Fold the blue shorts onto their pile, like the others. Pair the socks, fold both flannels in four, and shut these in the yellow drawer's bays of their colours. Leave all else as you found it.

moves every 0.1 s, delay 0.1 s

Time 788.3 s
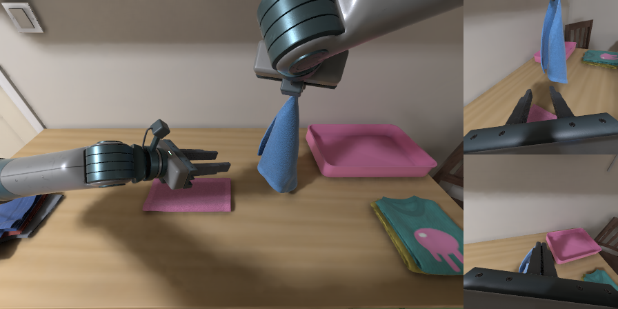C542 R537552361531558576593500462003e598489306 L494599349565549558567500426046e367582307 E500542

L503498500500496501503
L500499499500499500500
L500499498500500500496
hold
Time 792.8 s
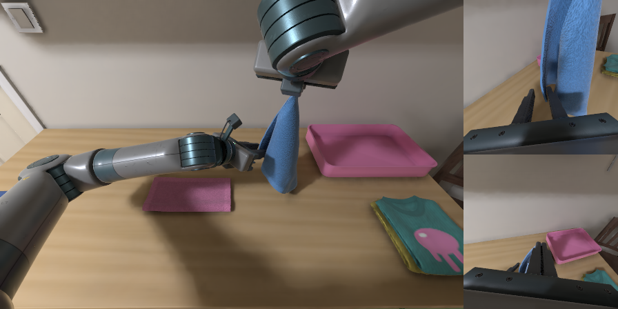C542 R537552361531558576593500463003e598488306 L524609371562550560569500428032e399591325 E500542

hold
hold
hold
hold
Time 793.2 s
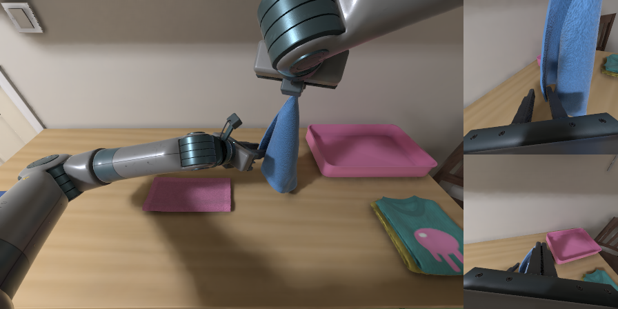C542 R537552361531558576593500463003e598488306 L524609371562550560569500428032e399591325 E500542

L501498498500500500489
L501498497500500500478
L502498497
L502499497501500500490
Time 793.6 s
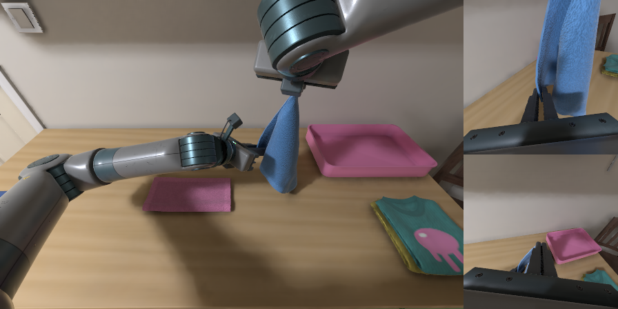C542 R537552361531558576593500462003e598488306 L524608371562550560569500428010e399591326 E500542

L502499497
L502499496
L501499497500500500500
hold
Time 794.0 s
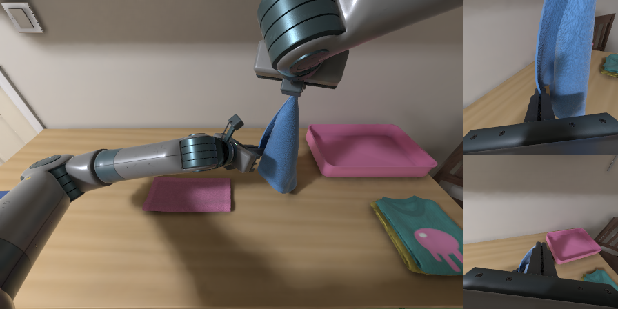C542 R537552361531558576593500462003e598488306 L525608370562550560569500428003e400592326 E500542

hold
hold
hold
hold
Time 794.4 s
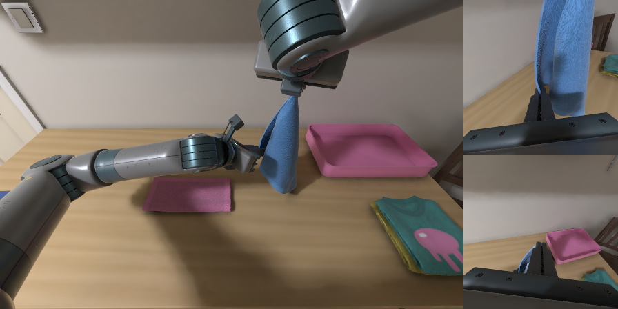C542 R537552361531558576593500463003e598488306 L525608370562550560569500428003e400592326 E500542

hold
hold
hold
hold
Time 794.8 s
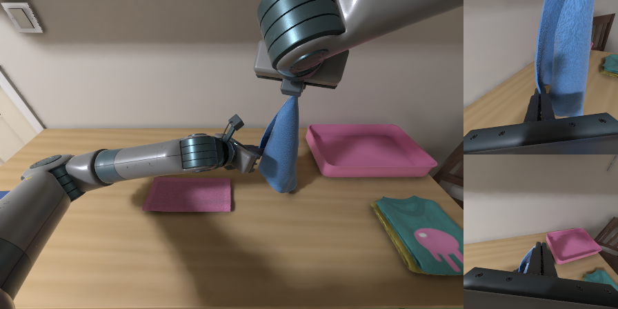C542 R537552361531558576593500462003e598488306 L525608370562550560569500428003e400592326 E500542

hold
R502499499500497500500 L498497499499502501500
R504500498500492500500 L495494498498503503500
R506500497499487500500e533509490 L492491496496505506500e490471505
R507500497499483500500e542513486 L490489494495507507500e488464506
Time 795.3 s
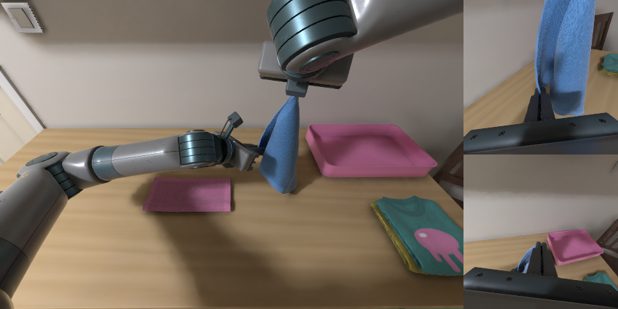C542 R539553361523558578596499473003e603490304 L523607369562554556566501425003e399588326 E500542

R508501497498481500500e548518483 L489488494495508508500
R509502496498480500500e552523481 L488488494495509509500
R508503496498479500500e552527479 L489487493494509509500
R508503495499479501500e550529478 L489487493494509509500
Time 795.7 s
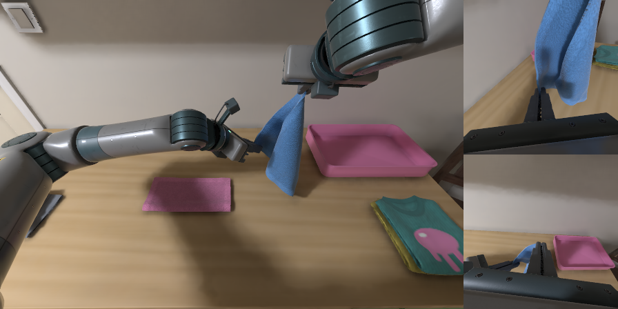C542 R541553360506560580600499494003e620497297 L519603368562563547559502419003e394574328 E500542

R507503495499479501500 L489487492494509509500
R507503495499480500500 L489487493495509509500
R507505494498480500500 L490488492495508509500
R507506494498479500500 L491488491494508508500
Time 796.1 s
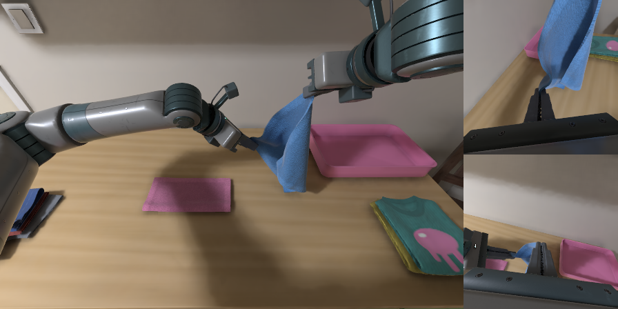C542 R544556359484562577598499522003e636507289 L515599365558573535549503413003e393564329 E500542

R508505493498479500500 L492488490494509508500
R509504493498479500500 L492488489495509509500
R509504492498480500500 L493488489495509509500
R508504493498480500500 L494488489495508509500
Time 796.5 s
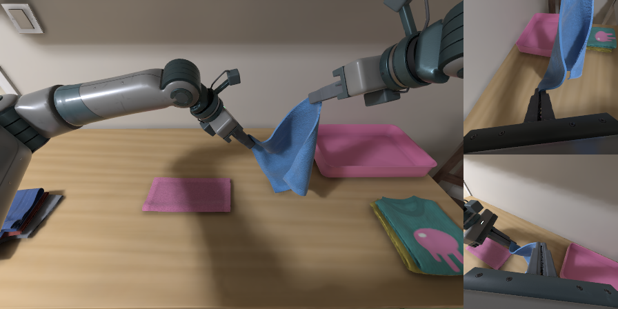C542 R548558357465564569589500545003e648519279 L512595362553581524539501408003e394556330 E500542

R508504493498480499500 L495488489495508509500
R508505493499479498500e516520481 L496488488496508510500
R508506492499479498500 L495487489497508511500
R508506491499480497500 L495487489497507511500
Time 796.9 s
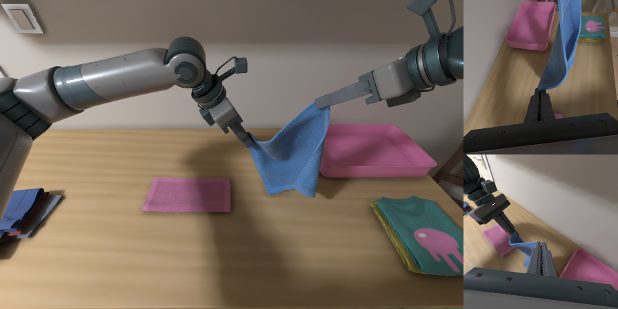C542 R550560355452565559577499564003e655527271 L511591359546587516531501405003e398549331 E500542

R509507491498480497500 L495488489498507511500
R509508491498480496500 L495488489498507511500
R509509491498479496500 L495488488498507512500
R509508490499479496500 L495488488498507512500
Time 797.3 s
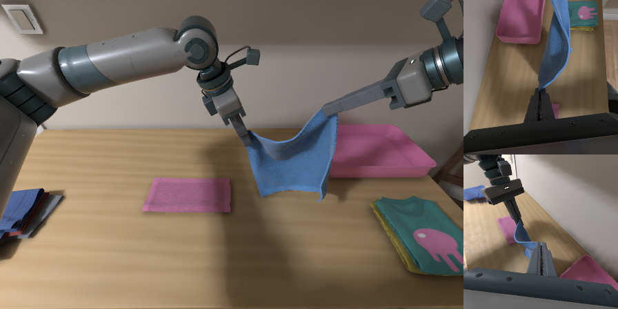C542 R554563352442569544559499581003e657533269 L510587355535593510523502403003e405541333 E500542

R509508489499480497500 L495488487498507512500
R509510489499480497500 L495487486498508512500
R509510489498480496500 L495487485498508512500
R510511489498479496500 L495487485498507512500
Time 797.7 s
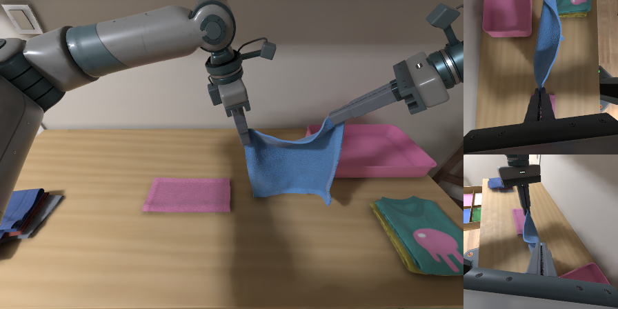C542 R558567348436572528538498593003e658536269 L508583351521598505514502401003e412534334 E500542

R511511489498479496500e497502508 L496487485498507511500
R512511490499480497500 L497487485498507511500
R511510490499482497500 L497488486498507511500
R509508490499484497500 L498489487498506510500
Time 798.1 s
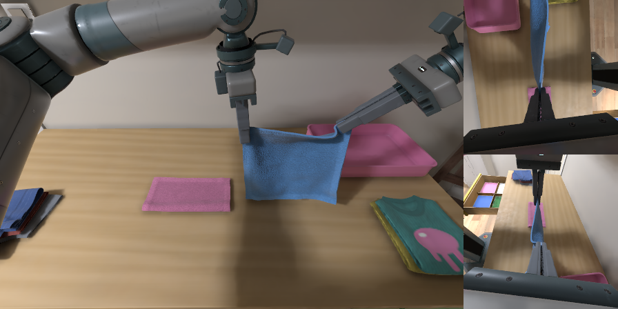C542 R562570345434575510514499599003e657537272 L507578346508600502505501400003e419527334 E500542

R506507492499487497500 L498492489499505508500
R503505494499490498500 L498494491499503505500
R501503496 L498496494500502503500
hold
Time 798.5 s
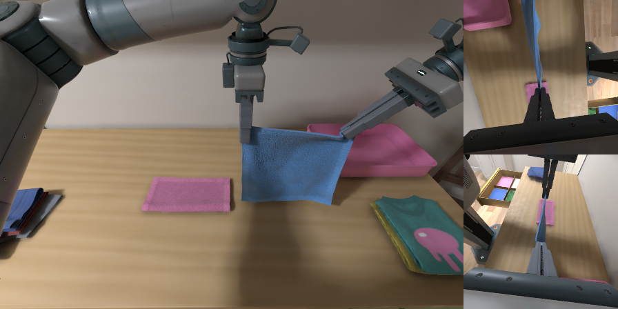C542 R564573343435576500501500600003e656537274 L507576343500600500500500400003e424524333 E500542

hold
hold
hold
hold
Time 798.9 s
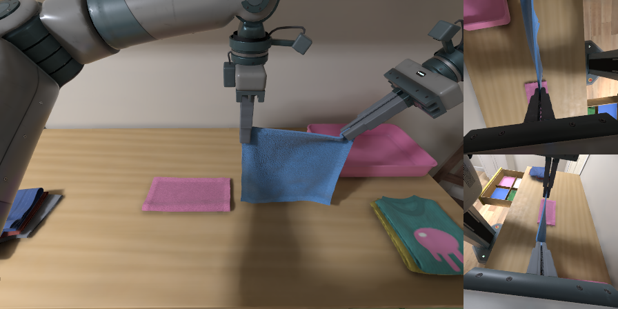C542 R564573343435576500501500600003e656537274 L507576343500600500500500400003e424524333 E500542

L498499499
L497499499e498498500
R498499499
hold
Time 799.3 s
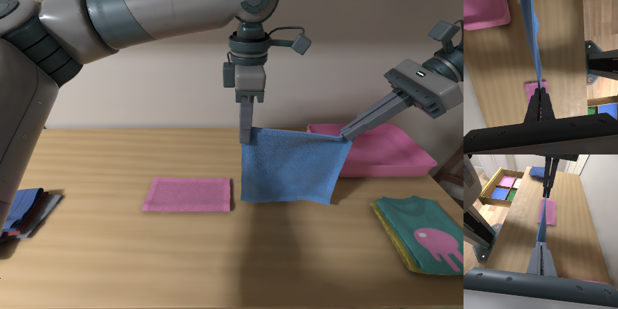C542 R564573343435576500501500600003e656537274 L507577343500600500500500400003e424524333 E500542

hold
hold
hold
hold
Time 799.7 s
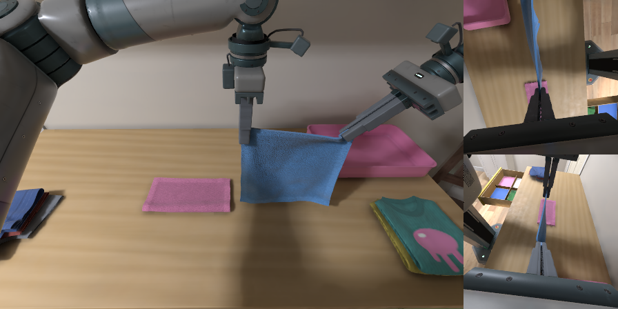C542 R564574343435576500501500600003e656538274 L507577343500600500500500400003e423524333 E500542

R499499499 L499500499
R500505499500500499500 L499505498
R501513498 L500511497
R501521494 L501517494499500500500
R501524490500500499500 L502520491
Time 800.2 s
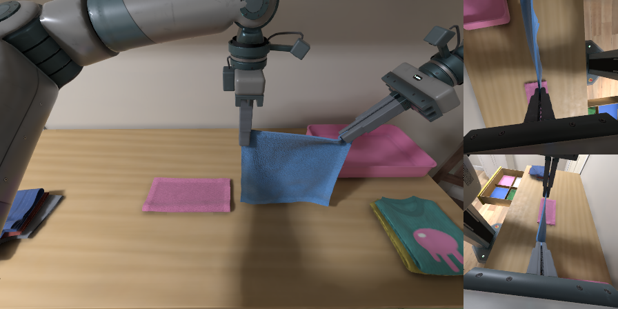C542 R564576343436576500501500600003e656539274 L507579342500600500500500400003e424526334 E500542

R501521485 L502518487
R500515480 L502513482
R499510473 L500509474
R499508468 L499507467
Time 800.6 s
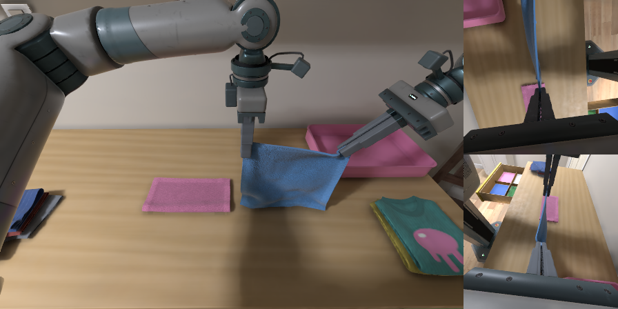C542 R564584337436577501501500600003e659543269 L508585338500600500500500400003e424528335 E500542

R498507466 L498506465
R498508466499499500500 L498507465498501499500e500500500
R499510468498499500500 L499509468497501500500e501502500
R499513470497499500500e505507483 L499512469496500500500
